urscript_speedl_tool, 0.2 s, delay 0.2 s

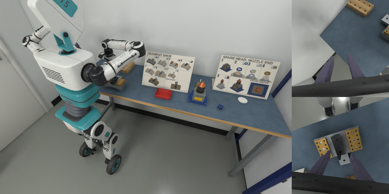R -286 653 1057, 4 100 4, -71 0 70, 66. L -612 494 1237, 20 91 37, 55 21 -81, 44. Base. Camera 779, 0 67 75, 100 0 0

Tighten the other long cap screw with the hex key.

speedl(in_tool([0.000, 0.000, 0.000, 0.00, 0.00, 0.00]), a=5) # right
rq_move(195) # right
speedl(in_tool([0.000, 0.000, 0.000, 0.00, 0.00, 0.00]), a=5) # left
rq_move(168) # left
set_base([0.000, 0.000, 0.00])
